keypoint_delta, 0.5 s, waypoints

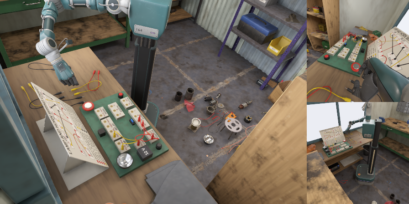R -290 870 876, 32 93 20, 52 0 -86, 9, tips 17 30 106, 18 64 108, 6 44 75, -10 40 66, -22 39 59. Base. Camera 1791, 10 74 67, 99 -14 0

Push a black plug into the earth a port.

R376576514521483526529483520t500500500i500501500m500500501r500500500l500500499 B500500500
